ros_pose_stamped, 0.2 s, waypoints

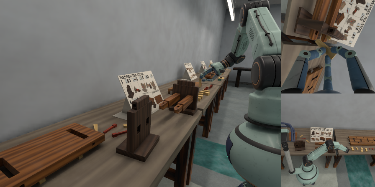R 296 -484 245, 73 28 -63, 68 -14 72, 17, tips 0 -15 147, 15 8 147, -15 8 147. Base. Camera 82 691 399, 51 -83 -25, -85 -53 4
pose: {position: {x: 0.2961, y: -0.4845, z: 0.2447}, orientation: {x: 0.643, y: 0.632, z: 0.397, w: 0.170}}
gripper: {position: 0.0168}
thumb: {thumb_x: 0.0000, thumb_y: -0.0153, thumb_z: 0.1466}
index: {index_x: 0.0153, index_y: 0.0079, index_z: 0.1472}
middle: {middle_x: -0.0150, middle_y: 0.0076, middle_z: 0.1469}
base: {forward: 0.0000, left: 0.0000, turn_left: 0.000}

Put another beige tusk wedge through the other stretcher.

pose: {position: {x: 0.3188, y: -0.4837, z: 0.2146}, orientation: {x: 0.670, y: 0.572, z: 0.444, w: 0.160}}
gripper: {position: 0.0019}
thumb: {thumb_x: 0.0000, thumb_y: -0.0149, thumb_z: 0.1468}
index: {index_x: -0.0108, index_y: 0.0039, index_z: 0.1342}
middle: {middle_x: 0.0110, middle_y: 0.0046, middle_z: 0.1339}
base: {forward: 0.0005, left: 0.0004, turn_left: 0.000}
